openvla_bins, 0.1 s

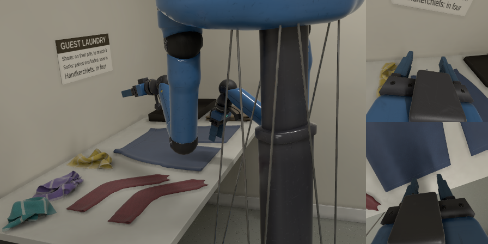R 142 61 1669, -19 89 41, 59 -24 77, 50. L -231 -133 1723, -72 9 69, 66 -25 71, 70. Base. Camera 601, -8 -96 -27

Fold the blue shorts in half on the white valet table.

126 129 126 127 127 127 134 125 131 129 124 128 122 176 128 128 128
